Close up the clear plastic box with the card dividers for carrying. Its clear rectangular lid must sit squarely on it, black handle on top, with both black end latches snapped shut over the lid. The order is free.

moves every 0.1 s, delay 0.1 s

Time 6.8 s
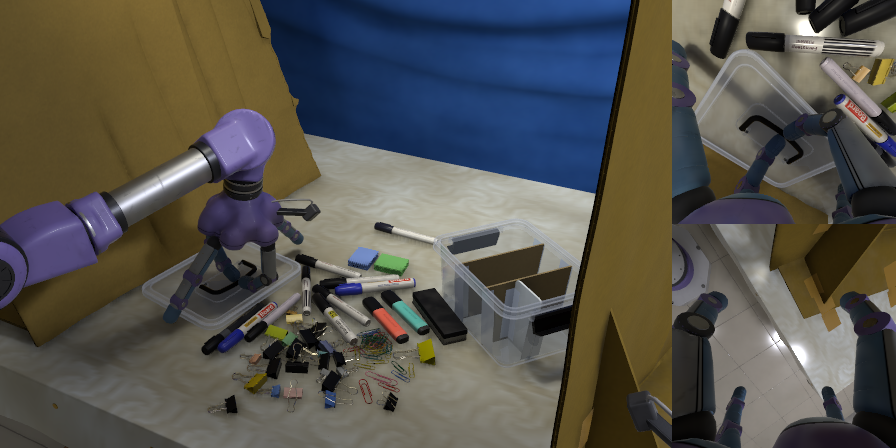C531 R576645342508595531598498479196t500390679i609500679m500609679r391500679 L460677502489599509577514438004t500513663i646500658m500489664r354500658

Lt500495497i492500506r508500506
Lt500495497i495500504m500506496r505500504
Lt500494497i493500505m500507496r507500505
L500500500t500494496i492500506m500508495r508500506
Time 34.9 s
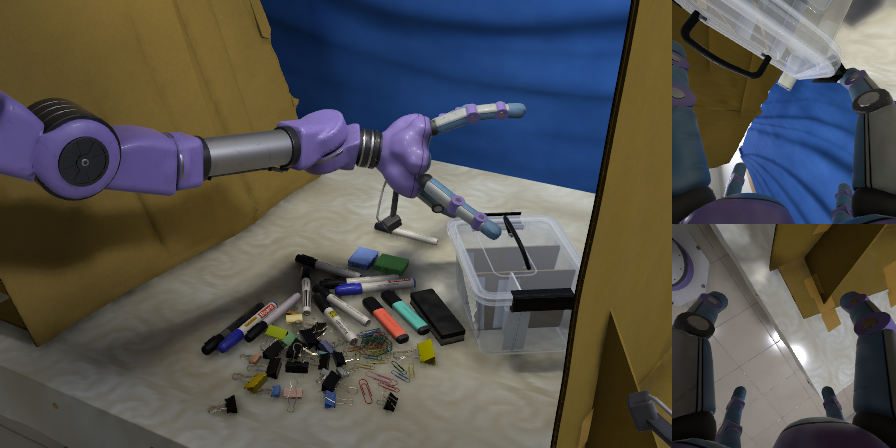C531 R576645342508595531598498479196t500390679i609500679m500609679r391500679 L561628510598518504481595525195t500609679i646500658m500390679r354500658

L500495494501500499500
Lt500501499
Lt500501500
L500500500
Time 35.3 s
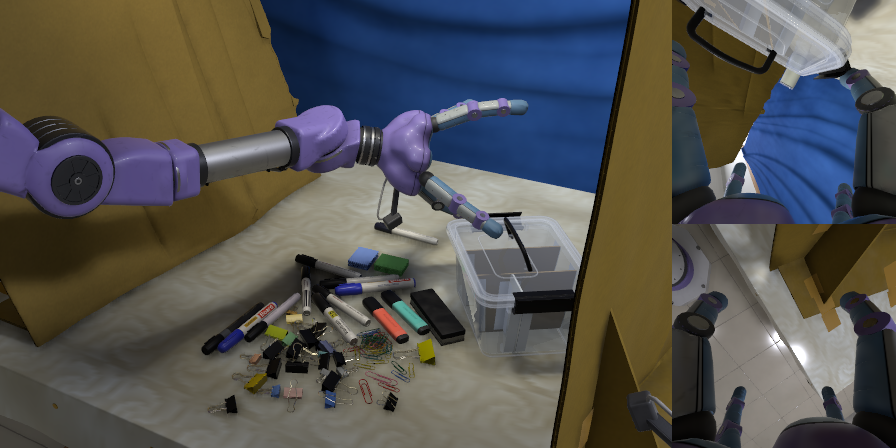C531 R576645342508595531598498479196t500390679i609500679m500609679r391500679 L561626508598518504482595527195t500609678i646500658m500390679r354500658

hold
L500501500
L500503504
L499506507
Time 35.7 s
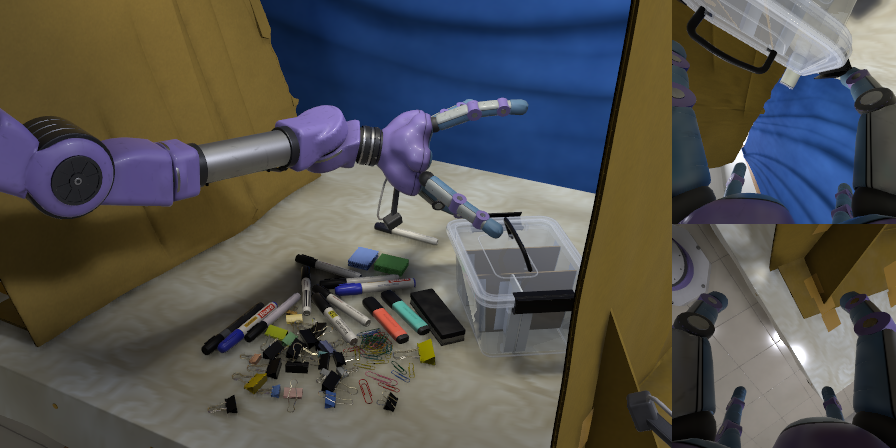C531 R576645342508595531598498479196t500390679i609500679m500609679r391500679 L561626508598518504482595527195t500610679i646500658m500390679r354500658

L499510506499500500500
L500513500
L501511494499500500500
L501507490499500500500
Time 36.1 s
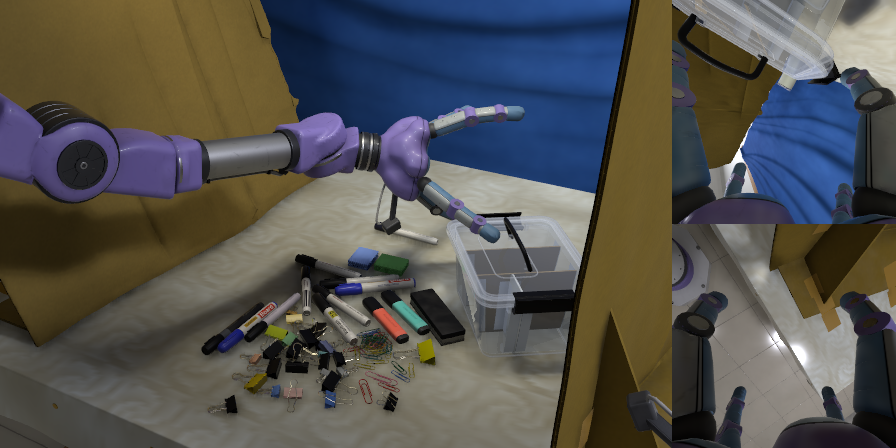C531 R576645342508595531598498479196t500390679i609500679m500609679r391500679 L560630510598518504482595526195t500610679i646500658m500390679r354500658

L500502491
L501496493
L500493496
L500491497
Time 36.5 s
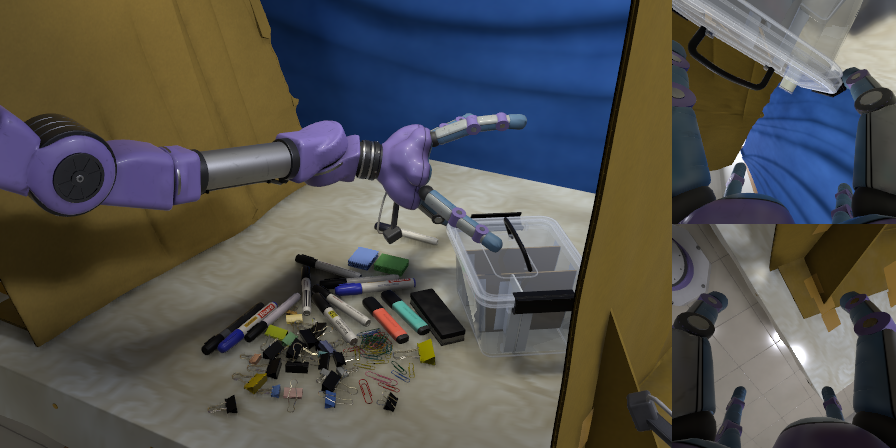C531 R576645342508595531598498479196t500390679i609500679m500609679r391500679 L561631506598518503482595525195t500610679i646500658m500390679r354500658

L500491497501500500500
L501491496
L501493495501500500500
L500496495
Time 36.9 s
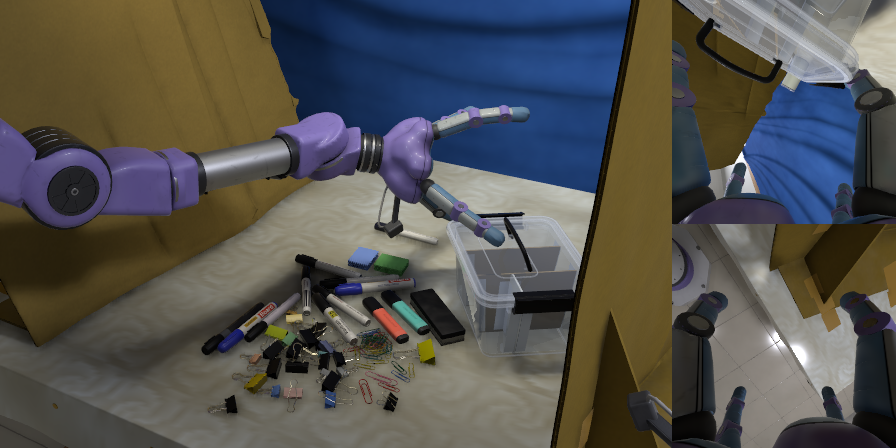C531 R576645342508595531598498479196t500390679i609500679m500609679r391500679 L561627505598518504482595526195t500610679i646500658m500390679r354500658

L500498496
hold
hold
hold
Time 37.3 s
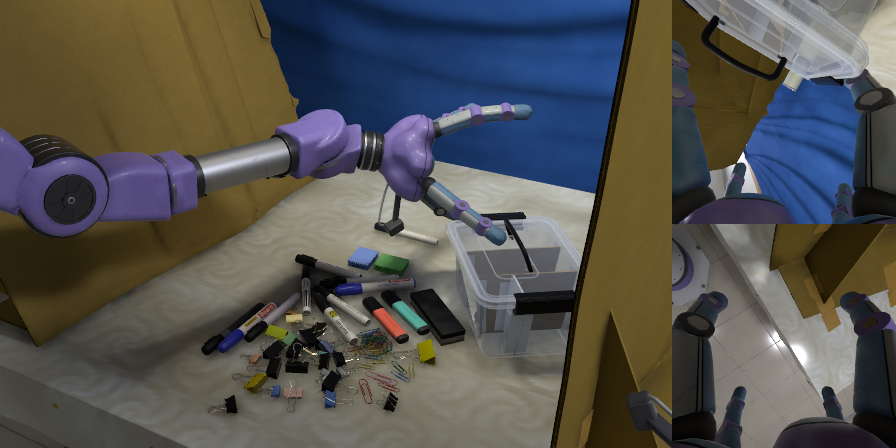C531 R576645342508595531598498479196t500390679i609500679m500609679r391500679 L561626503598518504482595527195t500610679i646500658m500390679r354500658

L495497502
L488493505
L478488506500499501500
L470484504499498503500
L463480501497497504500
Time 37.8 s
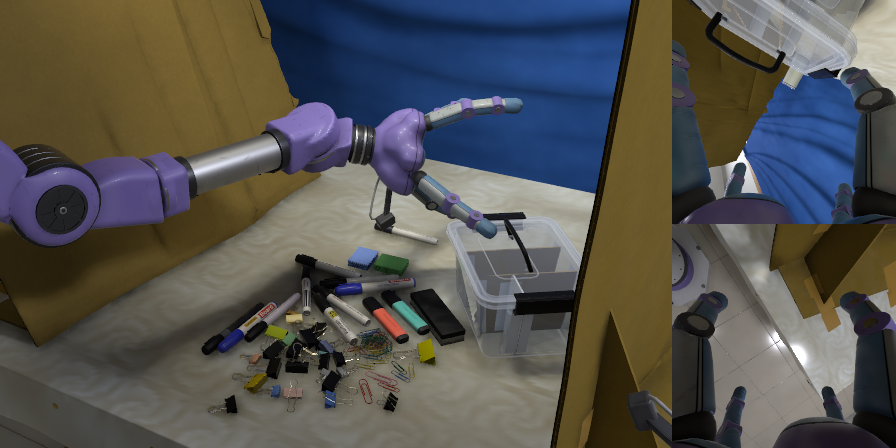C531 R576645342508595531598498479196t500390679i609500679m500609679r391500679 L556623505598519504481595527195t500610679i646500658m500390679r354500658

L460477498497497505500
L459478495497496506500
L460481491496496506500
L460484485496496507500
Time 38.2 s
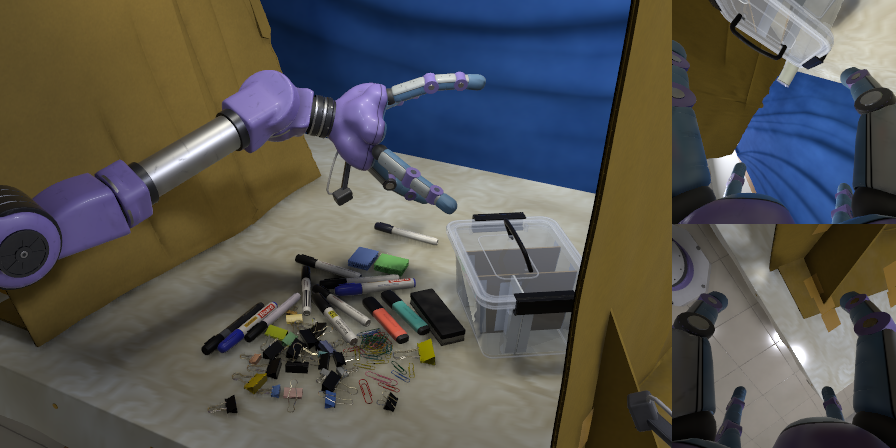C531 R576645342508595531598498479196t500390679i609500679m500609679r391500679 L540615504596526509472594522195t500610679i646500658m500390679r354500658

L460487480496496508500
L460489474496495508500
L461491471495495508500
L462493470495495508500
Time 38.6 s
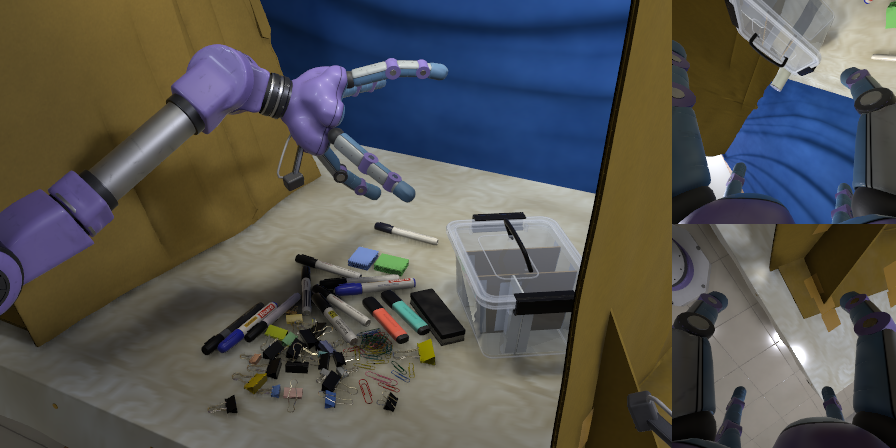C531 R576645342508595531598498479196t500390679i609500679m500609679r391500679 L522609496592537514461591513195t500610679i646500658m500390679r354500658

L464494471495496508500
L470495475496497507500
L477496482497497506500
L488498490
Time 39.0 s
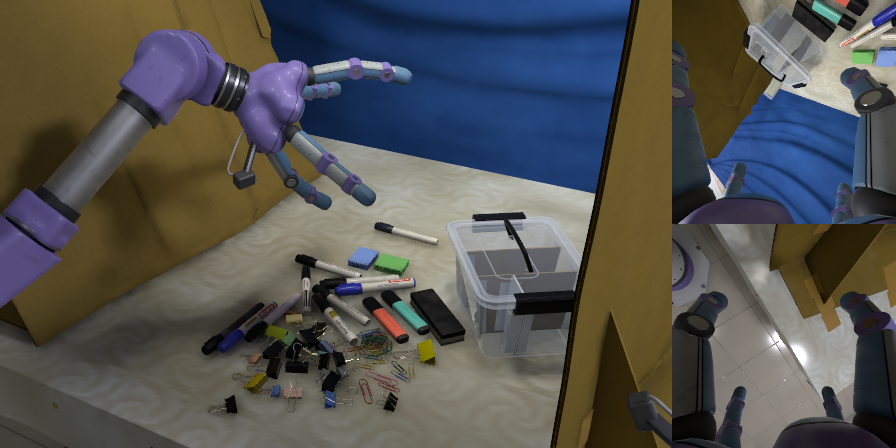C531 R576645342508595531598498479196t500390679i609500679m500609679r391500679 L507606484586547518451587504195t500610679i646500658m500390679r354500658

hold
hold
hold
hold
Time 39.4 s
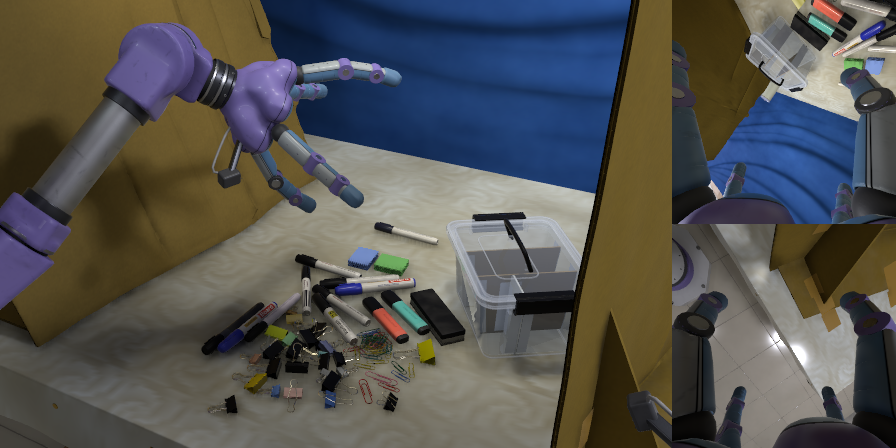C531 R576645342508595531598498479196t500390679i609500679m500609679r391500679 L504606482584550519448586502195t500610679i646500658m500390679r354500658

hold
hold
hold
hold
